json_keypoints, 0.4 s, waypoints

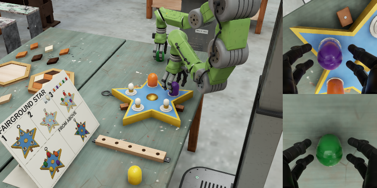R 505 -484 37, 0 0 -100, 0 100 0, 69, tips 18 -43 146, 18 42 146, -18 42 146, -18 -42 146. L 317 -96 88, 0 0 -100, 46 89 0, 69, tips 19 42 147, 18 -43 146, -18 -42 147, -18 43 146. Base. Camera 30 1187 941, 28 -77 -57, -94 -34 0
{"right": {"points": [505.5, -484.1, 156.8, 505.3, -528.5, 36.7, 505.3, -439.5, 36.8], "thumb": [18.1, -42.7, 145.9], "index": [18.4, 42.4, 146.3], "middle": [-18.4, 42.4, 146.3], "ring": [-18.4, -42.4, 146.4]}, "left": {"points": [316.6, -96.0, 207.9, 337.5, -56.9, 87.8, 296.6, -135.6, 87.9], "thumb": [18.8, 42.1, 146.8], "index": [18.4, -42.6, 146.3], "middle": [-18.4, -42.0, 146.8], "ring": [-18.4, 42.8, 146.5]}, "base": [0.0, 0.0, 0.000]}

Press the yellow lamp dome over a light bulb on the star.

{"right": {"points": [504.9, -483.8, 156.0, 504.8, -528.1, 36.0, 504.8, -439.3, 36.0], "thumb": [18.1, -42.9, 145.9], "index": [18.4, 42.8, 146.2], "middle": [-18.4, 42.8, 146.2], "ring": [-18.4, -43.0, 146.4]}, "left": {"points": [316.5, -92.8, 242.2, 337.5, -53.4, 122.2, 296.3, -132.6, 122.2], "thumb": [18.8, 42.0, 146.9], "index": [18.4, -43.4, 146.1], "middle": [-18.4, -41.9, 146.9], "ring": [-18.4, 42.5, 146.5]}}
